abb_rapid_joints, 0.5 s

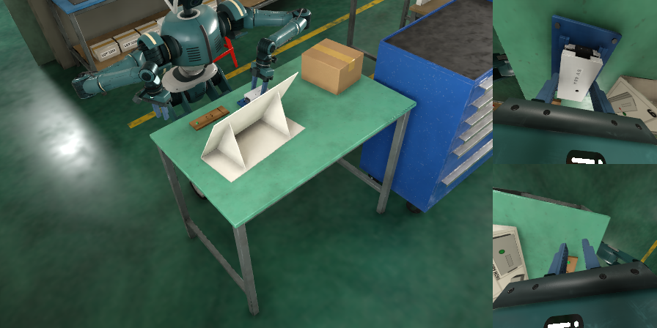R joints 105 87 -86 131 -76 104 -69, 301 -342 942, 0 0 -100, -91 -42 0, 28. L joints 82 53 -83 130 -90 75 -14, 343 115 855, 1 -31 -95, 100 0 1, 57. Torso joints 289. Base. Camera 1579 -762 1943, -59 37 -72, 60 79 -9
T_ROB_R: MoveAbsJ [104.9,86.7,-85.8,131.1,-76.4,103.9,-68.9], vmax, fine, tool0;
T_ROB_R: g_MoveTo 27.9;
T_ROB_L: MoveAbsJ [81.8,53.3,-83.4,129.7,-89.8,75.3,-14.2], vmax, fine, tool0;
T_ROB_L: g_MoveTo 57.1;
Set_torso [288.7];
Set_base [0.0,0.0,0.0];

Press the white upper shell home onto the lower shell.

T_ROB_L: MoveAbsJ [81.8,53.2,-83.4,129.5,-89.5,75.5,-14.3], vmax, fine, tool0;
T_ROB_L: g_MoveTo 49.2;
Set_base [-0.2,0.0,0.0];
